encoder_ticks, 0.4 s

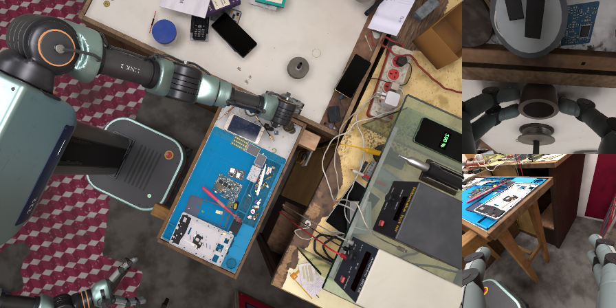R joints -35 34 89 122 -33 -11, 346 -307 789, 68 54 -50, 56 -82 -14, 126, tips 0 -75 146, 12 74 147, -12 74 147. L joints 33 16 37 -12 -67 -4, 545 500 761, 0 42 -91, -100 -1 -1, 42, tips 0 30 129, 12 -29 131, -12 -29 131. Torso joints 795. Camera 484 167 1912, -3 6 -100, 91 42 0
1652,2432,3066,3437,1672,1927,126,0,-75,146,12,74,147,-12,74,147,2425,2232,2465,1914,1282,2005,42,0,30,129,12,-29,131,-12,-29,131,795

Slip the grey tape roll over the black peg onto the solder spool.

1652,2432,3067,3436,1672,1927,126,0,-75,146,12,74,147,-12,74,147,2419,2234,2481,1918,1273,2002,34,0,29,129,12,-28,130,-12,-21,131,795
